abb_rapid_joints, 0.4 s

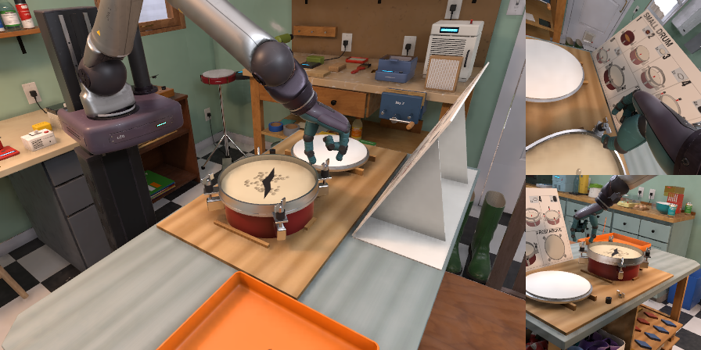R joints -11 43 2 80 42 36 -73, 631 222 129, 0 0 -100, 56 83 0, 28, tips 15 17 124, 15 76 125, 6 44 74, -10 40 66, -21 39 59. Torso joints 755. Base. Camera 1024 -319 469, -64 58 -50, 69 72 -5
MoveAbsJ [-11.5,42.7,2.2,80.3,41.9,35.8,-73.4], vmax, fine, tool0;
g_MoveTo 27.7;
Set_thumb [14.8,17.4,124.5];
Set_index [14.8,76.4,125.4];
Set_middle [6.0,43.8,74.1];
Set_ring [-9.8,40.1,66.2];
Set_little [-21.4,39.1,59.2];
Set_torso [755.0];
Set_base [0.0,0.0,0.0];

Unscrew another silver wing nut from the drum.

MoveAbsJ [-10.3,44.7,3.8,80.2,42.3,35.0,-76.1], vmax, fine, tool0;
g_MoveTo 5.9;
Set_thumb [14.7,32.3,124.6];
Set_index [15.9,57.6,125.5];
Set_ring [-9.9,39.9,66.0];
Set_little [-21.3,39.0,59.8];
Set_base [0.0,0.1,0.0];
